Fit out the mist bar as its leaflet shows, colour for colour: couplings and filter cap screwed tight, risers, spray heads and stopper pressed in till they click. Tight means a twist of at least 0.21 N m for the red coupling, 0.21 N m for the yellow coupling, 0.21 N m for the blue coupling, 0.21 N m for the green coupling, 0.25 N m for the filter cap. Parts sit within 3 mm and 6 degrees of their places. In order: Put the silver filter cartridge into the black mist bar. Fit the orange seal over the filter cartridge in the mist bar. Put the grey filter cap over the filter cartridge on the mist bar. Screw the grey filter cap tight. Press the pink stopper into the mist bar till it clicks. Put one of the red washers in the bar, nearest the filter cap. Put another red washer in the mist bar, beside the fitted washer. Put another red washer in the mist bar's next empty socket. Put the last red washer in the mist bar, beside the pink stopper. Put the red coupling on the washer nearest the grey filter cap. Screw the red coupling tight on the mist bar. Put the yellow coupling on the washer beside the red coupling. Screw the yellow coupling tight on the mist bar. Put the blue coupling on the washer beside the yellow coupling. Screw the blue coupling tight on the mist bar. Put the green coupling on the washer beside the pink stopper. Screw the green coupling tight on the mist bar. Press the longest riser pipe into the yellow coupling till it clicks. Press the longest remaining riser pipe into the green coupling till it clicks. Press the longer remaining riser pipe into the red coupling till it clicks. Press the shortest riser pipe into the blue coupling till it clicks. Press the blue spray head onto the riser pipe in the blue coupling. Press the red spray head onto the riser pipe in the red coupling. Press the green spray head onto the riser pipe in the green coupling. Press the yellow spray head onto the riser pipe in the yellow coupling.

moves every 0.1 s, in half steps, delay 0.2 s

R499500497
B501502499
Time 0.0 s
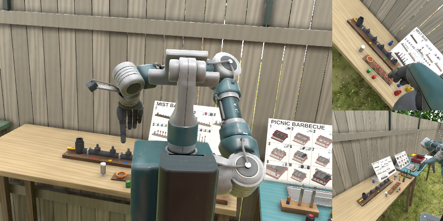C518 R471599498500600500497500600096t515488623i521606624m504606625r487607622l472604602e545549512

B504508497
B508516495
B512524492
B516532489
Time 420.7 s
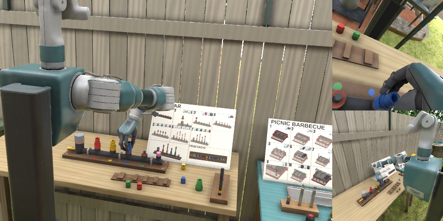C518 R463666619500600500440500420023t515526624i524562625m506565625r490542557l479541551e500590570

R496498498500540500500t502523493i498490497m499488495
R496498498501540498500t502525491i498489496m499487494
R496498498503540499500t502522493i498490497m499488495
R496498498502540501500t502518495i499492497m499490496e529496474
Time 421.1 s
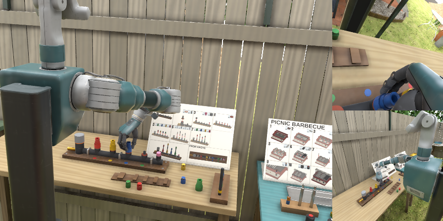C518 R463666619500600499420500441023t515526624i524563625m507565625r490543556l478542551e506591565

R498498499502540501500e526494475
R498498499500540500500i499493498e526496475
R498498499500540500500t501518495e527500473
R499498497500540500500e525498472
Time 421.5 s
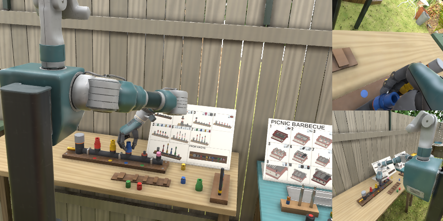C518 R462666619500600500406500466023t515526624i524563625m506565625r490543556l478542551e512590560

R499498497500540500500e523496471
R496498498500540500500t502520494i498491497m500489496e522494473
R496498498502540501500t502522493i498490497m500487495e522494475
R496498498502540501500t502523493
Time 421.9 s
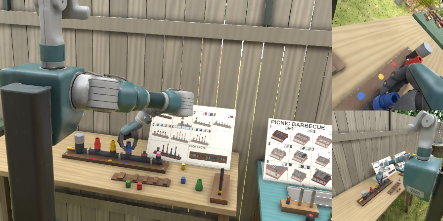C518 R462666619500600500400500494023t515526624i524563625m505565625r490543556l478542551e517590554

R496498498500540500500i498489497
R496498498500540500500t503524492
R498498499501540498500
R498498499501540498500t503525492i498489496m500486494
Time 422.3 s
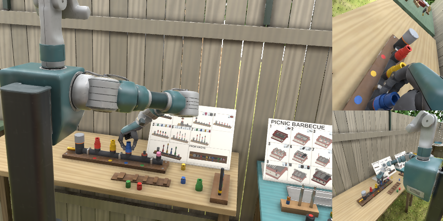C518 R462666619500600500403500523023t514526624i524563625m506565625r490543556l478542551e521588549

R498498499500542500500e512478490
R496498498500542500500e510474494
R498498499500540500500e506474496
R498498499500540500500
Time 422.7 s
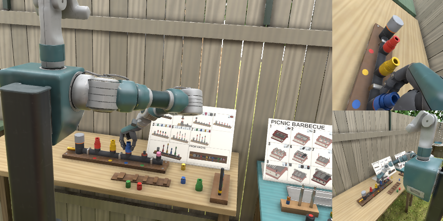C518 R462666619500600500414500550023t515526624i524562625m506565625r490543556l478542551e524585546

R499498497500540500500
R497498496500540500500
R497500496500542500500
R496500498499542497500
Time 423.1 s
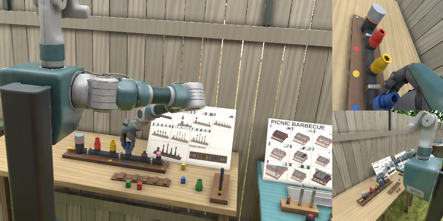C518 R462666619500600500431500572023t515526624i524562625m506565625r490543556l478542551e525580546

R496498498499542497500
R498498499500542500500
R499498497502542501500
R499498497500540500500
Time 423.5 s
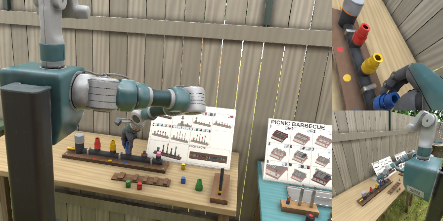C518 R462666619501600500455500589022t514526624i524562625m506565625r490543556l478542551e526584544

R496498498500540500500
R496498498498542499500e491518509
R497498496500542500500e488516514
R498498499501540498500
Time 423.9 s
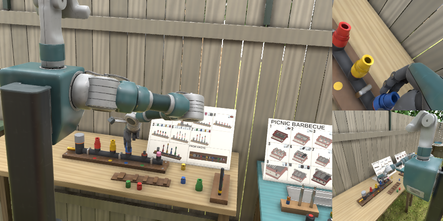C518 R462666619500600500482500598022t515526624i524563625m506565625r490543556l478542551e525590542

R499498497501540498500
R497498496498540499500
R496498498498540499500
R496498498498540499500
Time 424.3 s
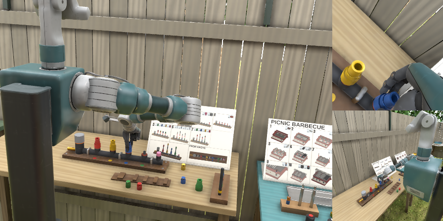C518 R462666619500600501512499599022t515526624i524563625m506565625r490543556l478542551e523594545

R497498496500540500500
R496498498500540500500
R497498496500540500500t504524492e477512524
R497498496498540499500e474510525
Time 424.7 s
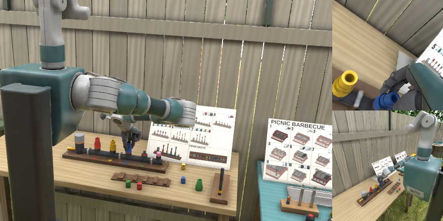C518 R462666620500600500540500592022t515526624i524563625m506565625r490543556l478542551e518598549

R496498498498540499500e472512524
R496498498500540500500e473516522
R497498496500540500500e474516520
R496498498500540500500
